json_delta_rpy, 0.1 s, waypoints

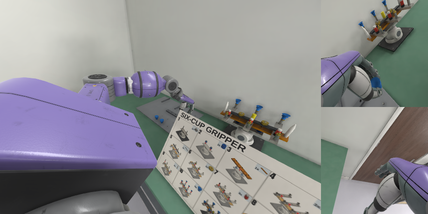R 380 -438 476, 0 0 -100, 98 -18 0, 96, tips 15 -12 123, 21 106 124, 4 106 125, -13 107 122. L 491 471 152, 2 0 -100, -99 11 -2, 18, tips 15 -29 124, 24 -61 126, 7 -62 125, -10 -43 55. Base. Head 63 32. Camera 127 80 517, 39 76 -52, 89 -45 0

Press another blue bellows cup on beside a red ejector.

{"right": {"position": {"x": 0.1, "y": -0.2, "z": -0.1}, "rotation": {"roll": 0.1, "pitch": 0.0, "yaw": 0.0}, "thumb": {"thumb_x": -0.1, "thumb_y": 0.1, "thumb_z": 0.0}}, "left": {"position": {"x": 18.4, "y": -24.9, "z": 8.0}, "rotation": {"roll": 0.0, "pitch": -0.8, "yaw": -2.0}, "grip": 0.03, "thumb": {"thumb_x": 2.8, "thumb_y": -19.4, "thumb_z": -6.0}, "index": {"index_x": -1.9, "index_y": 10.6, "index_z": -3.5}, "middle": {"middle_x": -1.1, "middle_y": 7.1, "middle_z": -3.0}, "ring": {"ring_x": 0.0, "ring_y": 0.3, "ring_z": 0.5}}, "base": {"forward": 0.1, "left": 0.0, "turn_left": 0.0}, "head": {"pan": -0.1, "tilt": 0.0}}
